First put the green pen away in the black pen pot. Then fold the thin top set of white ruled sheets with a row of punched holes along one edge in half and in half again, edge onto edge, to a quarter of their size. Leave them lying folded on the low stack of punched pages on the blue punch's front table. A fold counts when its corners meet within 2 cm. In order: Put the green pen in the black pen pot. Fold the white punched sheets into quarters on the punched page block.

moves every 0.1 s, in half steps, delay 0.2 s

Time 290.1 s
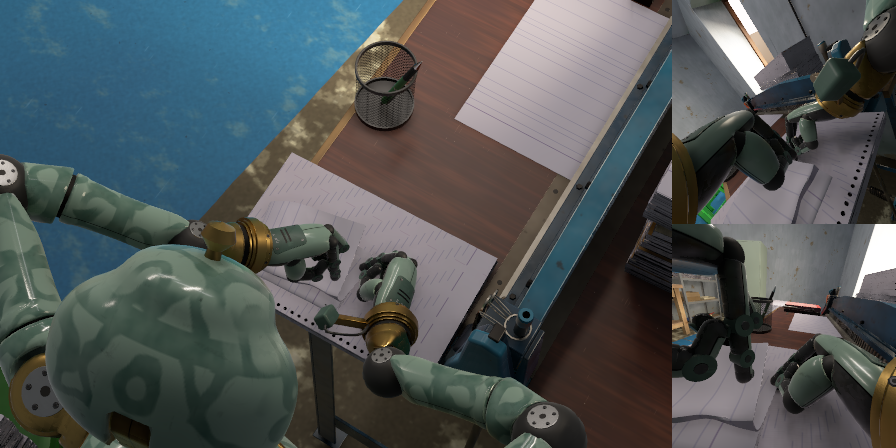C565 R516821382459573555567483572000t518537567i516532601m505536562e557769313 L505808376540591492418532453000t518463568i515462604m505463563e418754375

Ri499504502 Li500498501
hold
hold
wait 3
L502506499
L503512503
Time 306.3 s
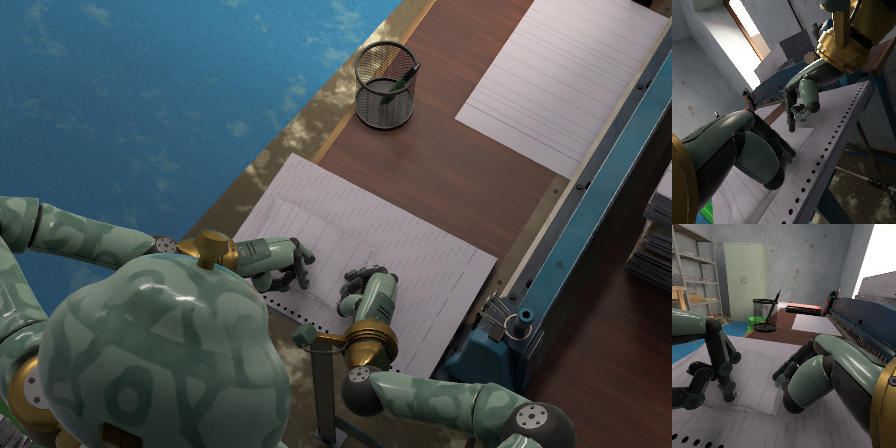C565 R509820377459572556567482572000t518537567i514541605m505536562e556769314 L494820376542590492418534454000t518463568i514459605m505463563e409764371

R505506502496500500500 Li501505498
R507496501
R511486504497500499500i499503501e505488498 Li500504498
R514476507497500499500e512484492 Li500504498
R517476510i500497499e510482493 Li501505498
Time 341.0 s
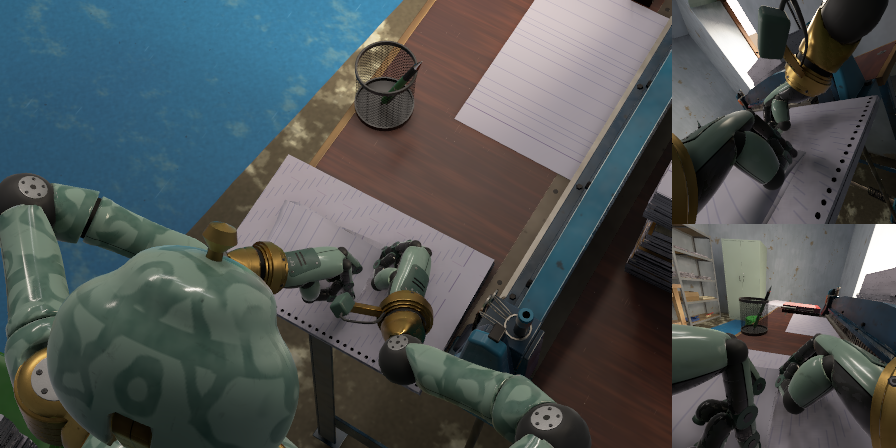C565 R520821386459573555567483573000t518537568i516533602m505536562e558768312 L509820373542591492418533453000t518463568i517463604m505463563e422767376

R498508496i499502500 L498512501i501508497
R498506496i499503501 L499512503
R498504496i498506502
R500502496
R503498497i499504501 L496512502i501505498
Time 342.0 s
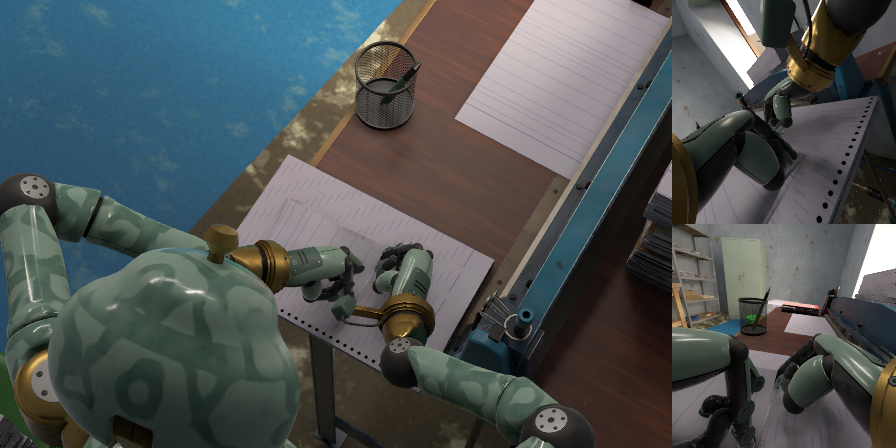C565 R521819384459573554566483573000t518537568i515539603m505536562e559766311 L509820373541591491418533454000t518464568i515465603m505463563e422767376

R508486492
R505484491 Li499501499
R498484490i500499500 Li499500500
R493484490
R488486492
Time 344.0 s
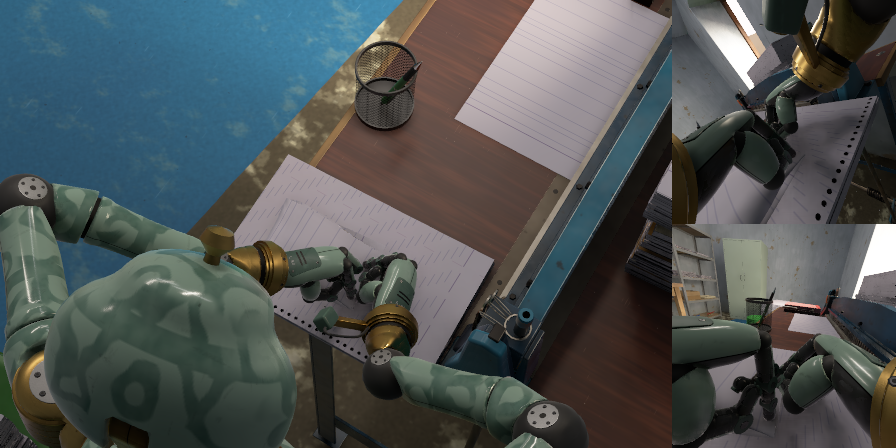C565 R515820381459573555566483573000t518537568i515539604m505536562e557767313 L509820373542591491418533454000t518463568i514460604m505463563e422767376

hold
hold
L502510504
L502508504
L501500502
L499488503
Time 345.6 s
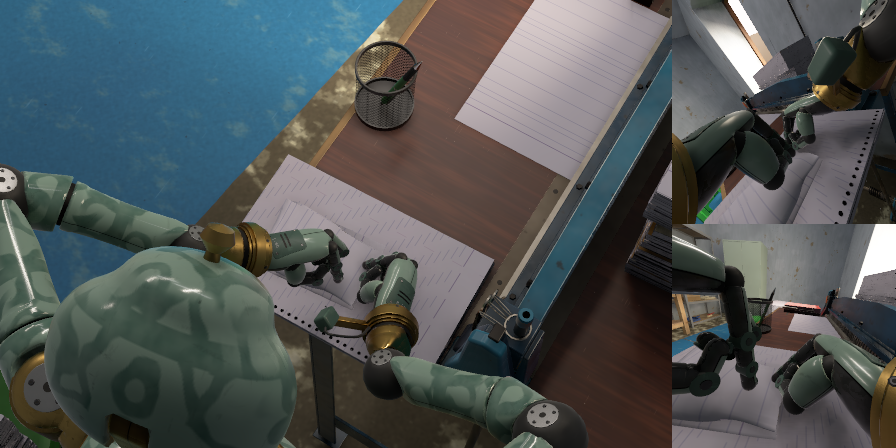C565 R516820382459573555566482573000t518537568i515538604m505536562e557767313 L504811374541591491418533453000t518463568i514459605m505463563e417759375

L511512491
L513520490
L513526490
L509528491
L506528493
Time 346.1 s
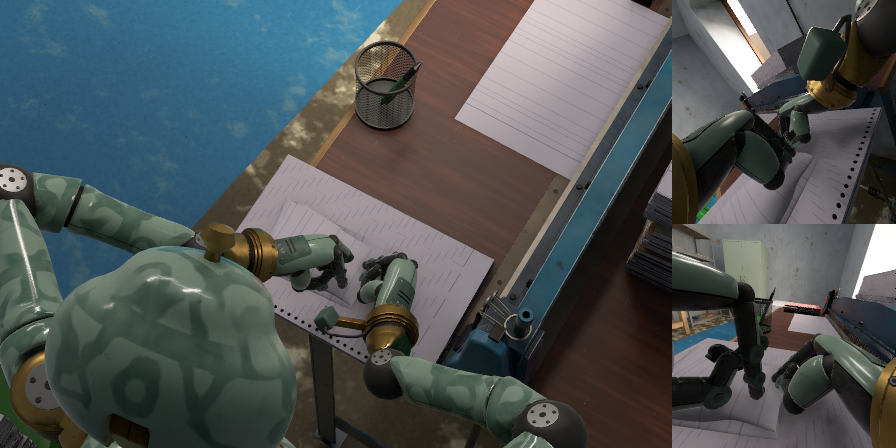C565 R516820382459573555566482573000t518537568i515538604m505536562e557767313 L507814373541591491418533453000t518463568i514459605m505463563e420762376

Ri499506501 L502526495
L500522496
L501518497
Ri499506501 L501516497
Ri498506501 L501518497
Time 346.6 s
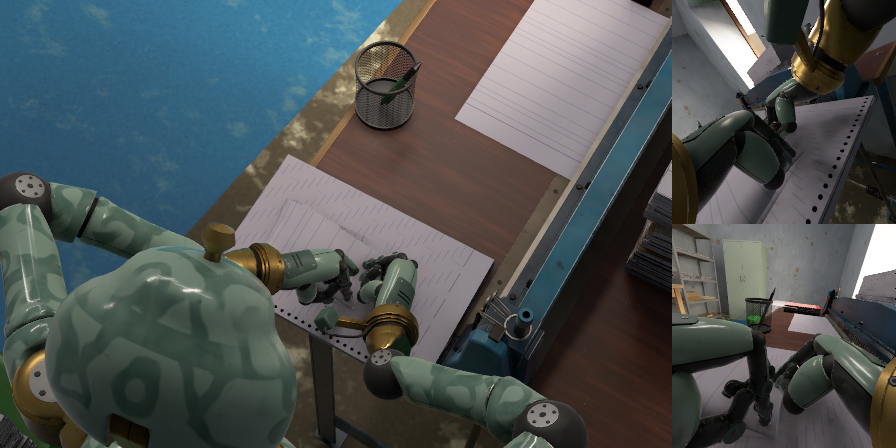C565 R515820382459573555566482573000t518537568i515538604m505536562e557767313 L507820372541591492418533454000t518463568i514460605m505463563e421766376

Ri498506501 L502516499
Ri498507501 L502510499
L503502501i500502499
Ri498507501 L500488504
Ri498507501 L492474508501500502500
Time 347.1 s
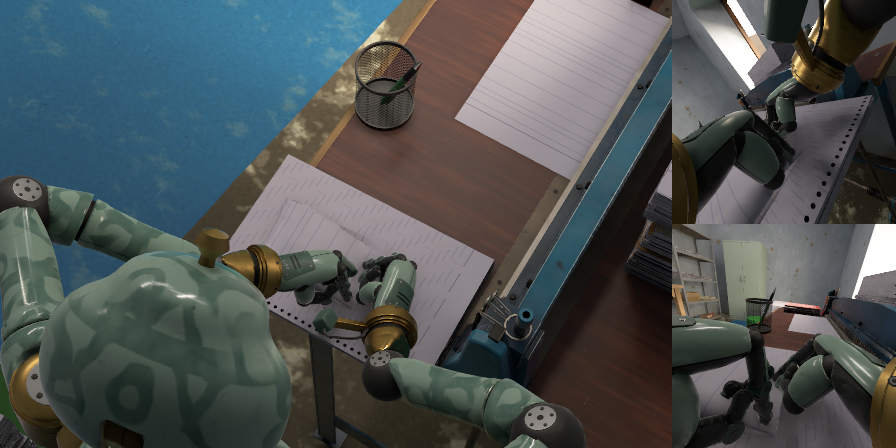C565 R515820381459573555566482573000t518537568i515539604m505536562e557767313 L507820372542591492418533454000t518463568i514458605m505463563e421766376

Ri498509502 L486478508i500502500
Ri498509502 L484490509i500500501
Ri498510502 L488506508
Ri498510502 L492518506e491516495
Ri498511502 L496522502e498522496
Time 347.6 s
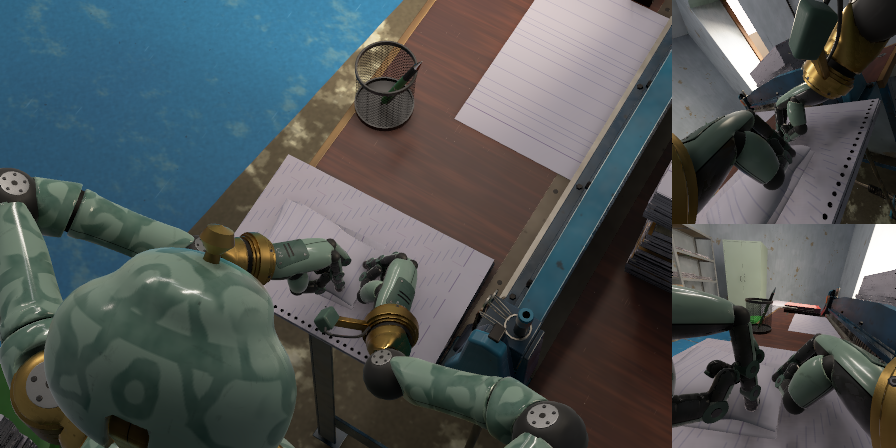C565 R515820382459573555566482573000t518537568i515539604m505536562e557767313 L504816374541591492418533454000t518463568i515461604m505463563e418762375

L499522498
Ri498512502 L499520498i500501500
Ri498511502 L501516497
Ri498511502 L501518497i499500500
Ri498510501
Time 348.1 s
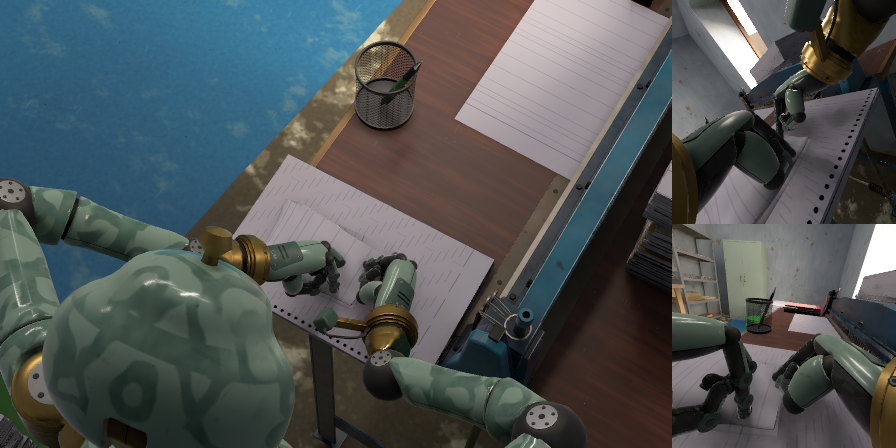C565 R515820381459573555566482573000t518537568i514541605m505536562e557767313 L503820374541591492418533454000t518463568i515460605m505463563e417766375

Ri498509501 L504512500i500501500
Ri498509501 L503504501
Ri498509501 L499490503
Ri498510501 L494478507
Ri498510501 L486478508
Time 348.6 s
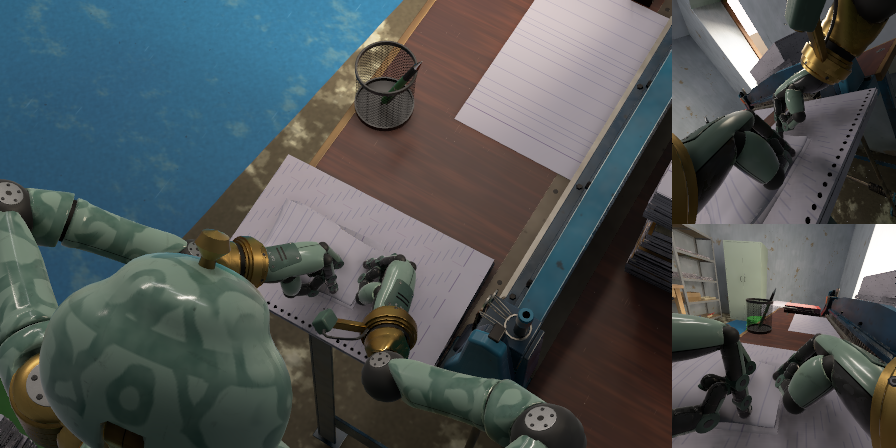C565 R515820381459573555566482573000t518537568i514541605m505536562e557767313 L503820374541591492418533454000t518463568i514459605m505463563e416765375

Ri498511502 L482486508
Ri498511502 L484500507
Ri497511502 L487514506
Ri497512502 L492522501
Ri497512502 L497524499
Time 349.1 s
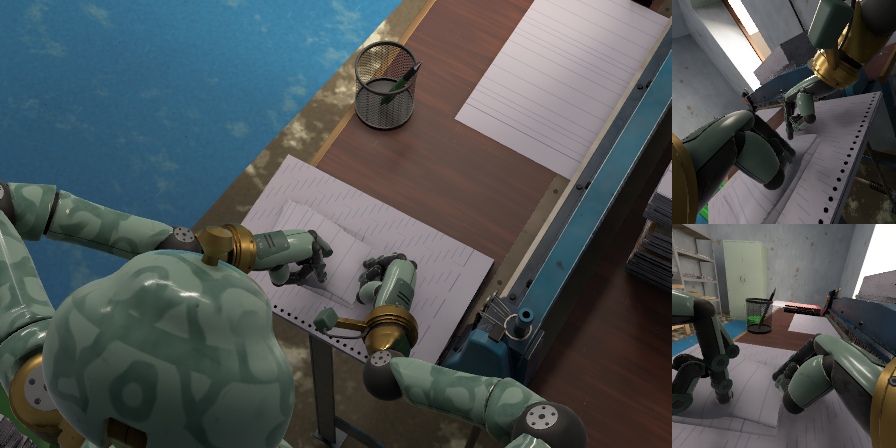C565 R515820381459573555566482573000t518537568i514541605m505536562e557767313 L499817377541591492418533454000t518463568i514460605m505463563e412762373

Ri497512502 L499522498
Ri497512502 L501518497
L501518497
R503512501i498511501 L502520499i500503499
Ri498510501 Li501504499
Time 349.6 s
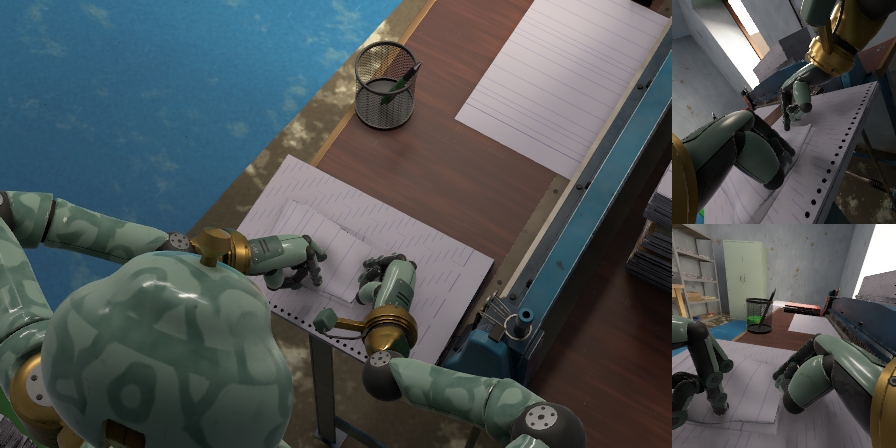C565 R515820381459573555566482573000t518537568i514543605m505536562e557767313 L498820376542591493418534454000t518463568i514458605m505463563e412765372

Ri498509501
Ri498508501 Li501505498
Ri498508501 Li501506498
Ri498508501
Ri498508501
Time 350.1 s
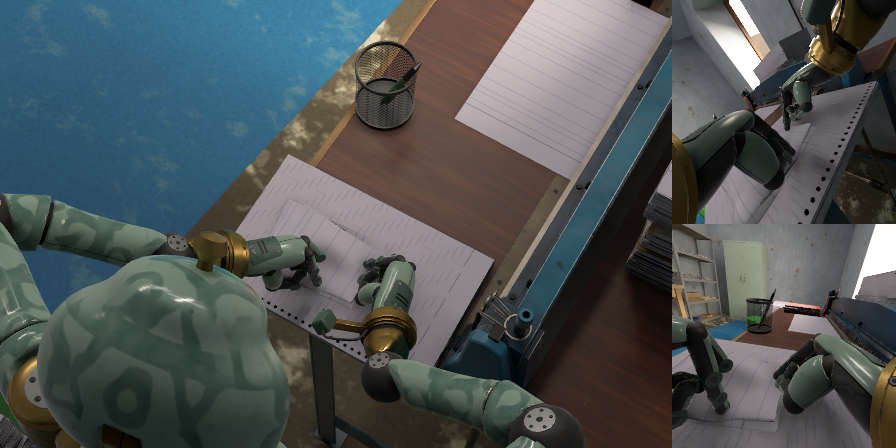C565 R515820381459573555566482573000t518537568i514543605m505536562e557767313 L498820377542591493418534454000t518463568i514457605m505463563e412765372

Ri498508501 Li501507498
Ri498508501
Ri498508501
Ri498508501 L504518498i501506498
R503508501i498508501 L503514497i500505498
R503506501i498508501 L501510497
R503500501i498508501 L501504497
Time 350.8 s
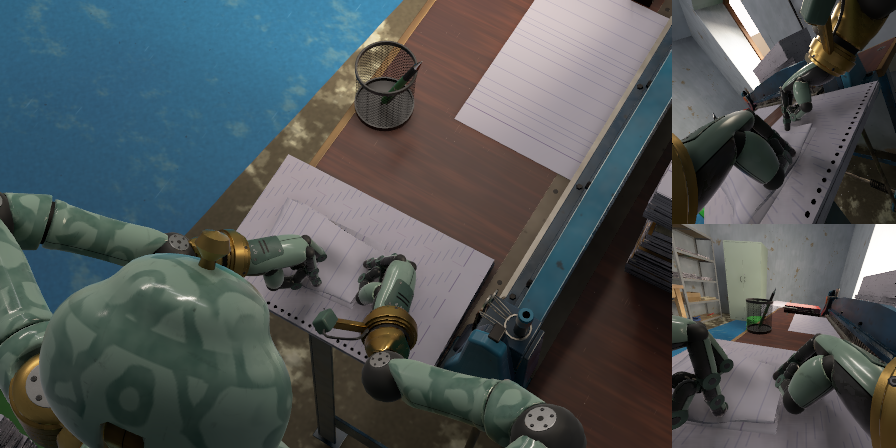C565 R515820381459573555566482573000t518537568i514542605m505536562e557767313 L498820377542591493418534454000t518463568i515460605m505463563e412765372

R502494499i498508501 L501496497
R501486497i498507501 L501486497
R501474493i499505500e506488495 L498474495i500501500
R502466490i500498499e511484491 L495466494
R508462488i501496499 L493458494
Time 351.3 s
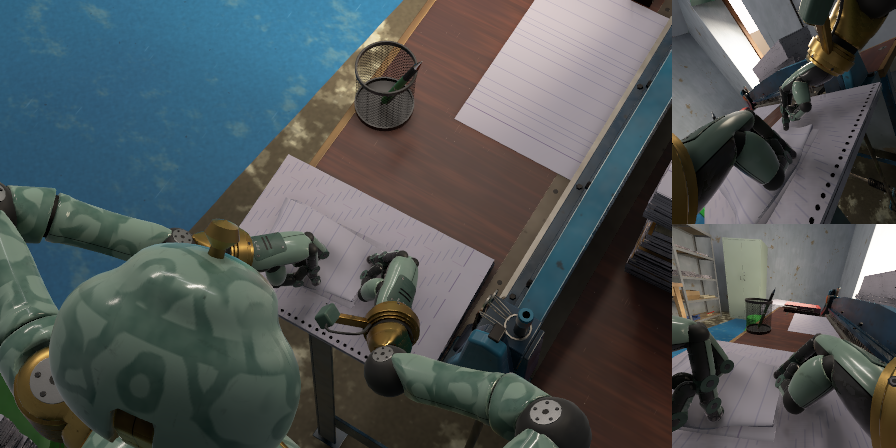C565 R516818382459573554566483573000t518537568i514546606m505536562e558765313 L498818377541591491418532453000t518463568i515463603m505463563e411762372

R512460488i501496499 L491452495i499498501
R514460487 L490452498i500499500
R515464489 L490458498i500498501e486476489
R511474491 L493470499i500498501
R506484493 L495480498
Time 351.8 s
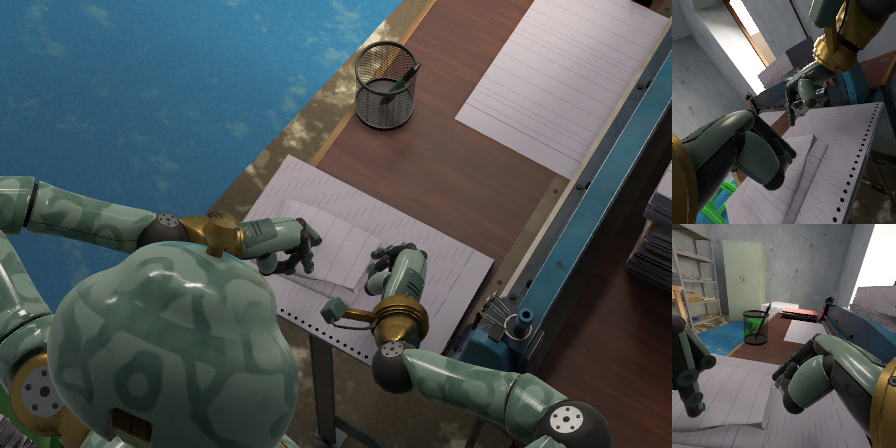C565 R518807379459573554566483573000t518537568i515541605m505536562e562757309 L496806377541591492418533453000t518463568i515462604m505463563e407754369

R503492497
hold
hold
hold
hold
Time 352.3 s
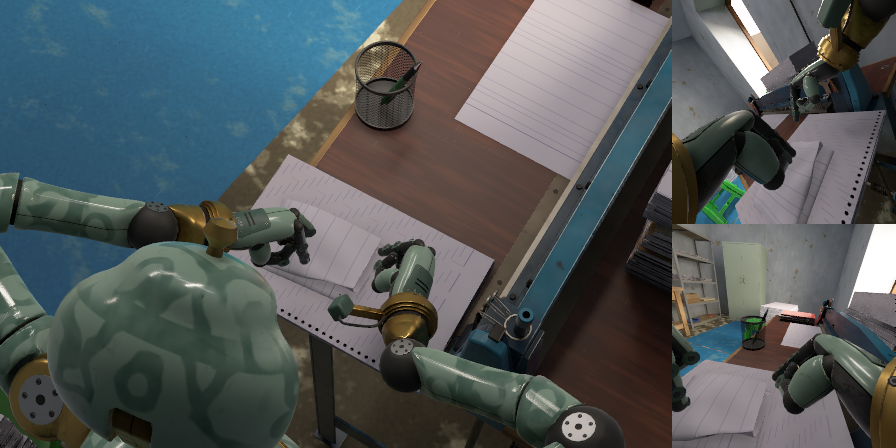C565 R520804379459573554566483573000t518537568i515541605m505536562e563755308 L495802377541591492418533454000t518463568i515460605m505463563e406752368

R499494494 L493492499
R500484489 L484484503
R498472486 L475476507
R495462483 L467468510e475472474
R495462483 L469466509e484462474
R498470486 L476472504498502501500e500446480
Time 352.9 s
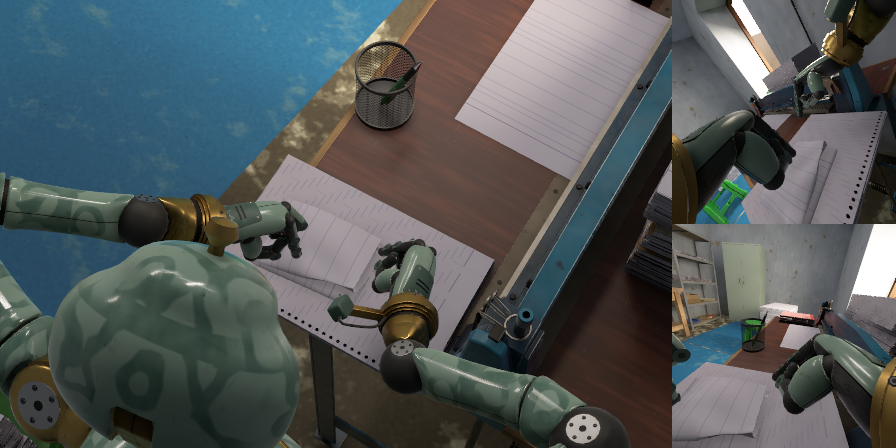C565 R519800377459573555566483573000t518537568i515541605m505536562e563751306 L491798379541591492418532454000t518463568i515460605m505463563e401748364

R500474489 L477478508500500500500e523412479
R500474489 L478478514e560372473
R499474487 L476476511e574380469
R498470486502500499500 L474474505e573408468
R495462483 L466466508e582422463
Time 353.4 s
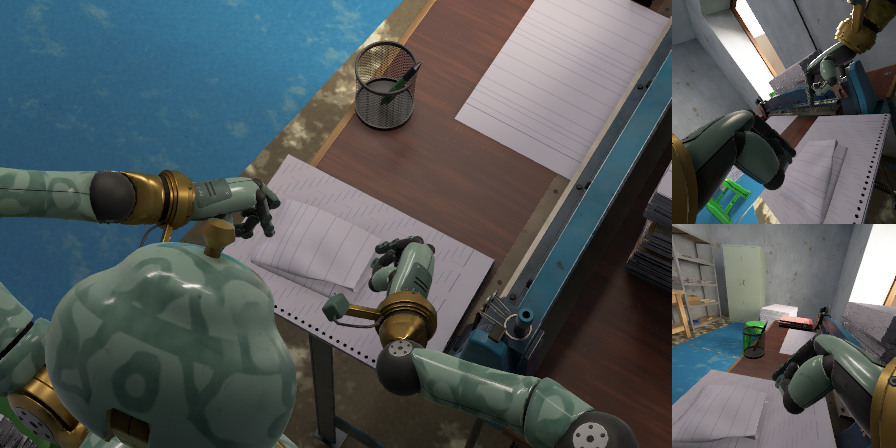C565 R518791374459573554566483573000t518537568i515541605m505536562e564745303 L483791382541591492418533453000t518463568i515460605m505463563e409724356

R494458481 L463462510e577440466
R496468486 L472470506e552466479
R499482492 L484484503e530486493
hold
R501498497
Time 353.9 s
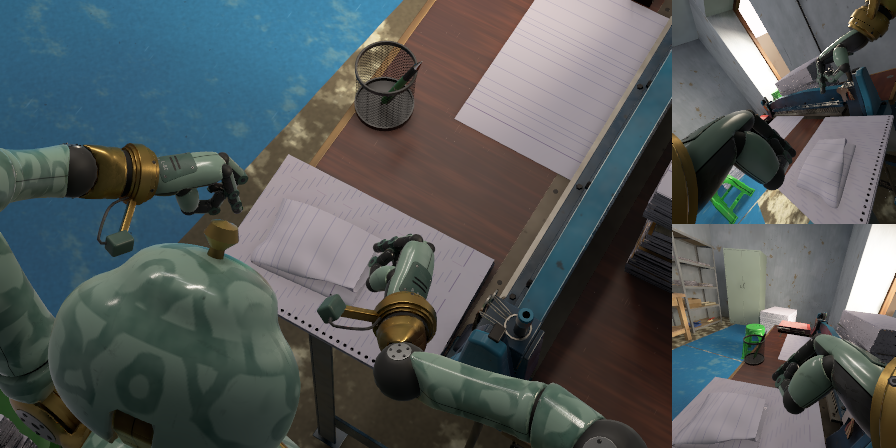C565 R518782371460573555566482573000t518537568i515541605m505536562e564739300 L476783385541591492418533454000t518463568i515460605m505463563e424710348

L501500497
hold
Lt500500501i499498501
Lt500500509i499489502m500500506
Lt498511529i500471504m499495523
Lt496534536i501463502m498473539
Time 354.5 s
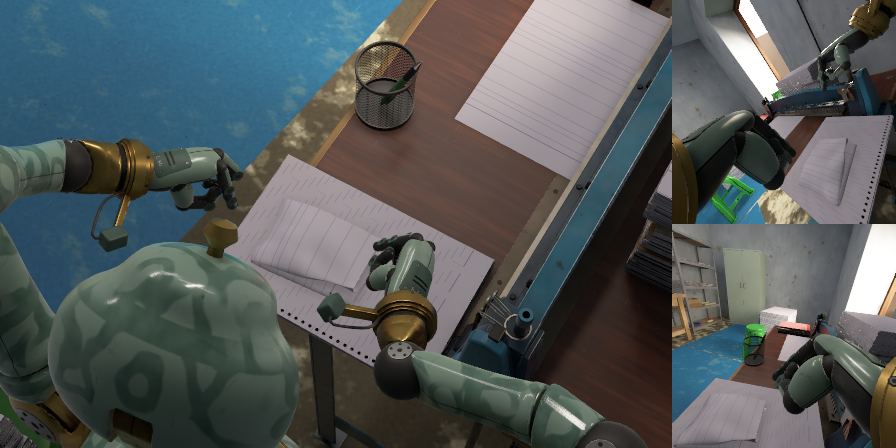C565 R518781370459573555566482573000t518537568i515541605m505536562e564738300 L475782385541591491418533454000t518463568i515459605m505463563e425710347

Lt496543528i502460498m498452536
Lt497537511i504473496m499452521
Lt499522499m500468505
Lt499510497i502494498m500486499
hold
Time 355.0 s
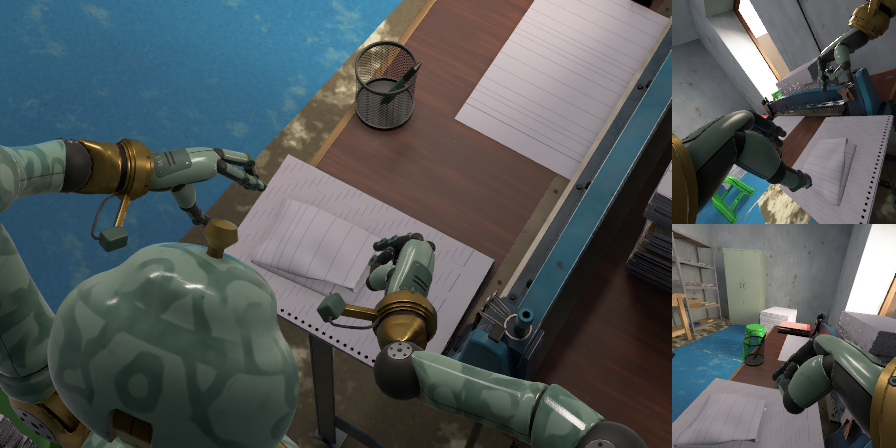C565 R518781370459573555566482573000t518537568i515541605m505536562e564738300 L475782385541591491418533454075t513504605i517414605m503418606e425710347

hold
Lt500501500
Rt500501503i499504501m500500501
Rt499497519i499518504m500501513
Rt497480534i500530503m499516533
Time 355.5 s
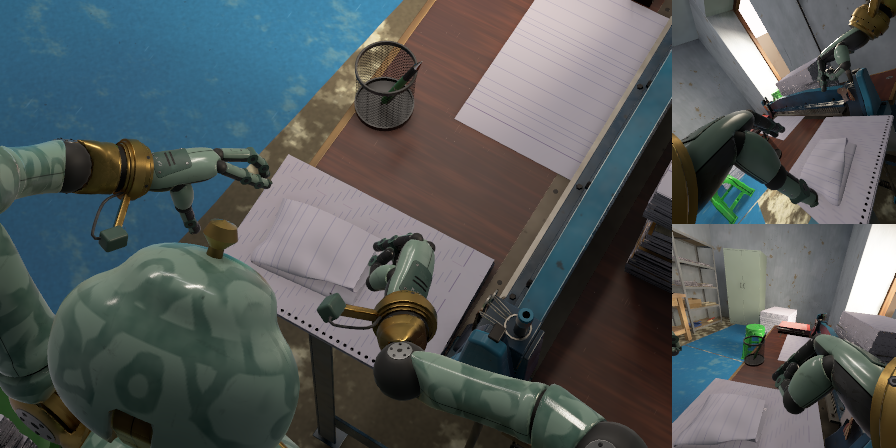C565 R518781370459573555566482573000t518537568i515541605m505536562e564738300 L475782385541591491418533454081t513511603i518414605m503410605e425710347

Rt495459533i501539500m498537540
Rt496456519i503536497m499546530
Rt498469505i502524496m500536513
Rt499484498i503514496m500521501
Rm500512499
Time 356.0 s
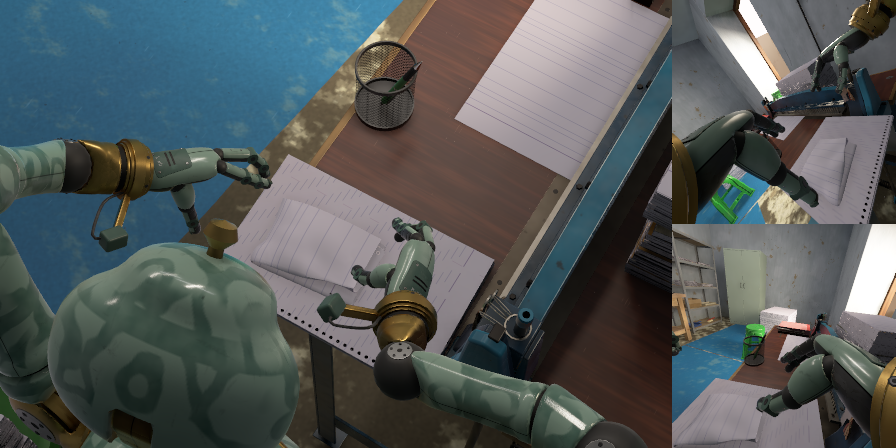C565 R518781370459573555566482573072t513496605i516583606m503578606e564738300 L475782385541591491418533454081t513510603i518414605m503410605e425710347

hold
hold
hold
hold
hold
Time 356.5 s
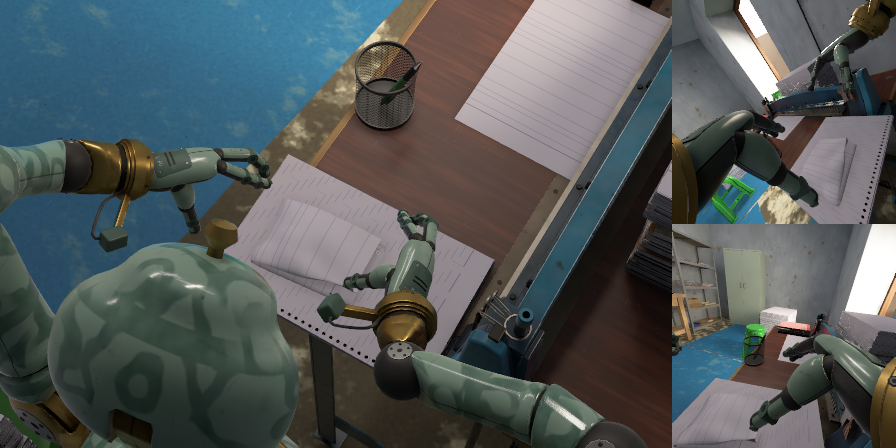C565 R518781370459573555566482573081t513489603i518586605m503589605e564738300 L475782385541591491418533454081t513510603i518414605m503410605e425710347

hold
hold
hold
hold
hold
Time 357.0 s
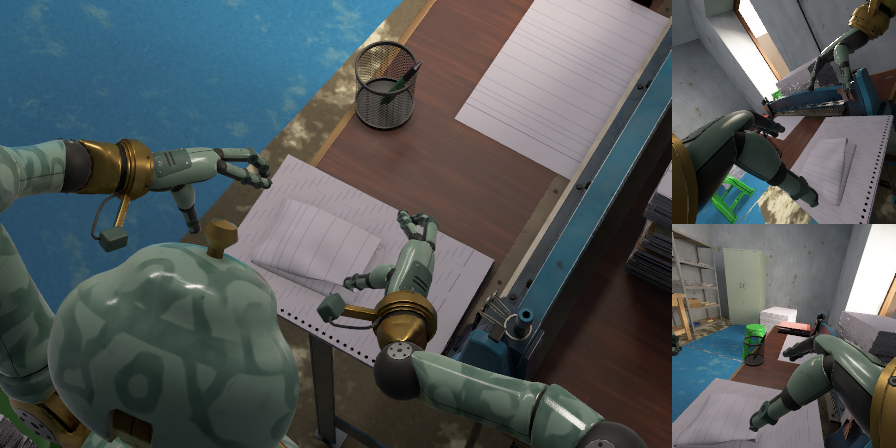C565 R518781370459573555566482573081t513489603i518586605m503589605e564738300 L475782385541591491418533454081t513510603i518414605m503410605e425710347

done
